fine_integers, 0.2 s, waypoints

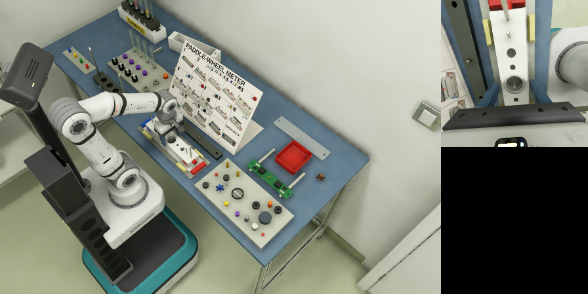R 303 -6 40, 0 0 -100, -100 0 0, 66. Base. Camera -207 -819 1356, 39 40 -83, 72 -69 0
30269,-588,4011,22203,-22224,-25,6585,0,0,0

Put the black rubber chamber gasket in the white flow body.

30358,-2439,6720,22211,-22236,120,6585,7,-4,-3
